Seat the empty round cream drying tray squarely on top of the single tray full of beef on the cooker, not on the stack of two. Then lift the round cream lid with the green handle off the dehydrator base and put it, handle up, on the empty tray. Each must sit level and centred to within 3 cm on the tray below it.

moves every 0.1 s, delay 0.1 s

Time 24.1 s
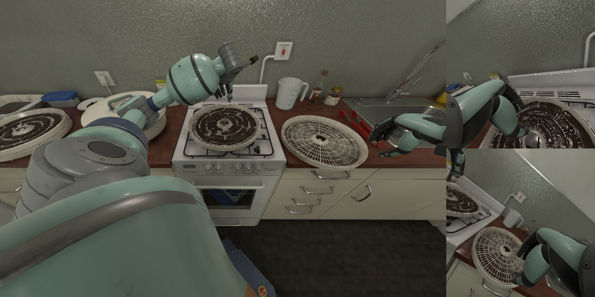C547 R605576321506596528503472596033t515522624i521571626m504571625r488571622e612504207 L504576396517596523554510417033t515477624i521429626m504429625r487428622e429565347

R523528514507485497500e483499543 L548508500500502497500e554512506
R525526515507485496500e486509545 L550509502500502497500
R523530514506484496500e493526541 L552509502500502496500
R520533513505484496500e498540538 L553509499501502496500
R517532511505485496500e501549533 L552509497501502497500
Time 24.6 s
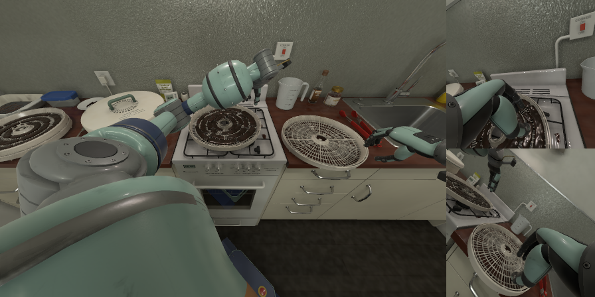C547 R619591331503592539474463589033t515522624i521571626m504571625r488571622e610509220 L532581397523595521552506415033t515477624i521429626m504429625r487428622e454569350

R514528510505487497500e500552529 L550508496500503497500
R509522508504490498500e497547525 L549507496500503496500
R506515504503493498500e496539520 L549508496500502496500e549495491
R503508501e496528516 L549509496500502497500e549493489
L548510497501502497500e549493486
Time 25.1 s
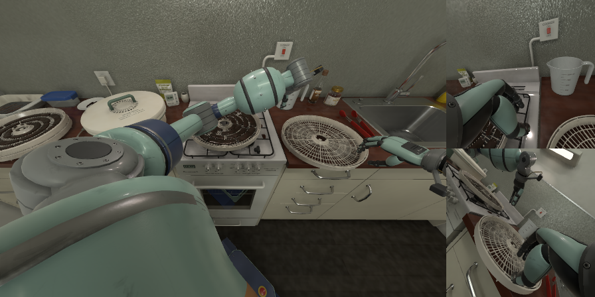C547 R625604336498589545455459579033t515522624i521571626m504571625r488571622e611527229 L560586396529594520549503413033t515477624i521429626m504429625r487428622e477570347

L546516497501502496500
L542522499500502496500
L536526499500502497500
L529528499500501497500
L521524499500501497500
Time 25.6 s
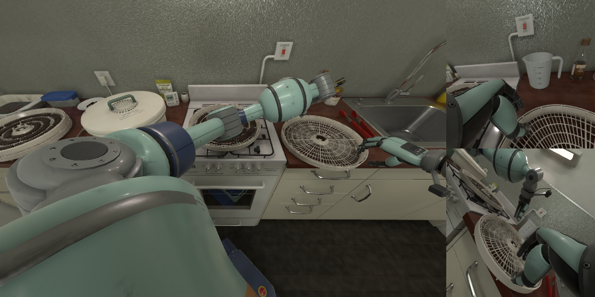C547 R626604336499589545455459579033t515522624i521571626m504571625r488571622e611529229 L583597395534592519546501411033t515477624i521429626m504429625r487428622e496569340

L512517498
L504509498
hold
hold
hold
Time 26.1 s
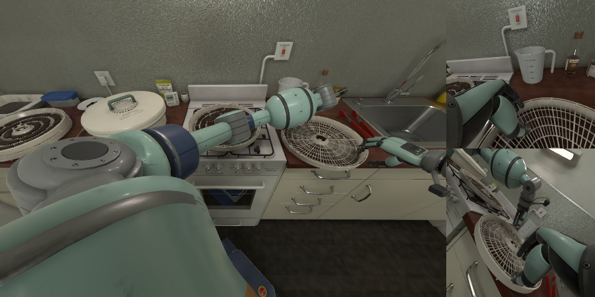C547 R626604336499589545455459579033t515522624i521571626m504571625r488571622e611529229 L589603396536591519545500411033t515477624i521429626m504429625r487428622e502570336

hold
hold
R498499497 L498498499
hold
R498499497
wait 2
